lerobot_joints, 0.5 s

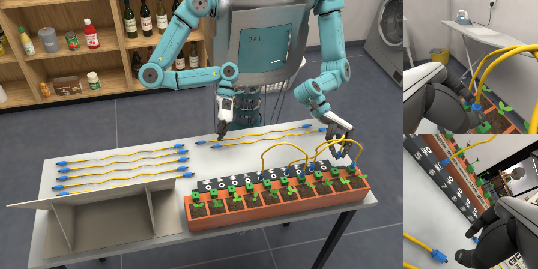R joints 31 44 -69 136 -12 -108 72, 368 -227 77, 12 -31 -94, 97 -17 18, 13, tips 15 27 124, 15 66 125, 6 44 74. L joints 40 7 -48 94 -25 -96 129, 594 112 147, 70 -19 -68, -26 -96 0, 3, tips 17 -32 124, 18 -56 125, 7 -45 62. Torso joints 332. Base. Camera 1208 -446 987, -68 12 -72, 19 98 -1
{"right_j1.pos": 31.0, "right_j2.pos": 44.4, "right_j3.pos": -69.0, "right_j4.pos": 136.1, "right_j5.pos": -11.7, "right_j6.pos": -107.6, "right_j7.pos": 71.5, "right_grip.pos": 13, "right_thumb_x.pos": 15.1, "right_thumb_y.pos": 27.1, "right_thumb_z.pos": 124.3, "right_index_x.pos": 15.4, "right_index_y.pos": 66.3, "right_index_z.pos": 125.1, "right_middle_x.pos": 6.2, "right_middle_y.pos": 43.6, "right_middle_z.pos": 74.1, "left_j1.pos": 40.5, "left_j2.pos": 7.1, "left_j3.pos": -47.8, "left_j4.pos": 93.8, "left_j5.pos": -25.4, "left_j6.pos": -95.8, "left_j7.pos": 129.4, "left_grip.pos": 4, "left_thumb_x.pos": 16.7, "left_thumb_y.pos": -32.2, "left_thumb_z.pos": 123.7, "left_index_x.pos": 17.7, "left_index_y.pos": -56.3, "left_index_z.pos": 125.1, "left_middle_x.pos": 6.6, "left_middle_y.pos": -45.0, "left_middle_z.pos": 62.3, "t1.pos": 332.5, "forward.pos": 0.0, "left.pos": 0.0, "turn_left.pos": 0.0}

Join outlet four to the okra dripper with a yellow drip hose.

{"right_j1.pos": 31.0, "right_j2.pos": 44.5, "right_j3.pos": -69.0, "right_j4.pos": 136.1, "right_j5.pos": -11.6, "right_j6.pos": -107.6, "right_j7.pos": 71.5, "right_grip.pos": 14, "right_thumb_x.pos": 15.4, "right_thumb_y.pos": 26.8, "right_thumb_z.pos": 124.4, "right_index_x.pos": 15.3, "right_index_y.pos": 65.9, "right_index_z.pos": 125.1, "right_middle_x.pos": 6.1, "right_middle_y.pos": 43.7, "right_middle_z.pos": 74.3, "left_j1.pos": 42.1, "left_j2.pos": 5.3, "left_j3.pos": -48.0, "left_j4.pos": 86.1, "left_j5.pos": -25.2, "left_j6.pos": -90.9, "left_j7.pos": 131.7, "left_grip.pos": 0, "left_thumb_x.pos": 20.0, "left_thumb_y.pos": -48.5, "left_thumb_z.pos": 118.4, "left_index_x.pos": 19.0, "left_index_y.pos": -40.2, "left_index_z.pos": 118.1, "left_middle_x.pos": 6.6, "left_middle_y.pos": -44.5, "left_middle_z.pos": 62.9, "t1.pos": 332.7, "forward.pos": 0.0, "left.pos": 0.0, "turn_left.pos": 0.0}
